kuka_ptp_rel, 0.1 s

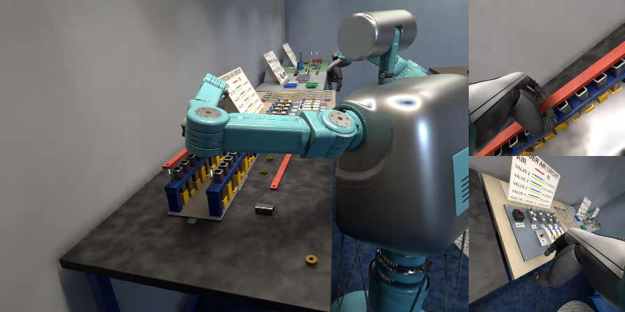R joints 105 57 -56 115 -112 110 -115, 519 -303 221, -1 0 -100, 94 -34 -1, 28, tips 15 17 124, 15 76 126, 6 44 74. L joints 132 71 -106 112 -109 83 -100, 542 381 146, 4 -14 -99, -80 -59 5, 9, tips 18 -30 107, 18 -62 108, 6 -45 63. Torso joints 199. Base. Camera -343 810 502, 77 -50 -39, -57 -82 -8

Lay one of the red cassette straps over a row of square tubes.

R: GRIP(27.7)
L: GRIP(0.0)
